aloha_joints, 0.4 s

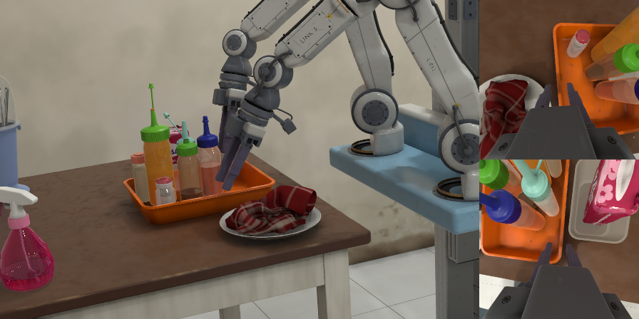R joints 25 3 126 25 41 -41, 629 -272 831, 30 17 -94, 0 -98 -17, 28. L joints -32 15 114 -16 24 48, 702 -44 827, 45 -15 -88, 1 -99 17, 32. Torso joints 490. Camera 1149 1455 1316, -29 -92 -28, -94 33 -8
[-0.554, 0.260, 1.997, -0.281, 0.412, 0.833, 0.40, 0.433, 0.058, 2.196, 0.436, 0.720, -0.714, 0.35, 0.490]

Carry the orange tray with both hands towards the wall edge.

[-0.541, 0.381, 1.968, -0.339, 0.321, 0.886, 0.40, 0.394, 0.165, 2.230, 0.515, 0.582, -0.780, 0.35, 0.490]
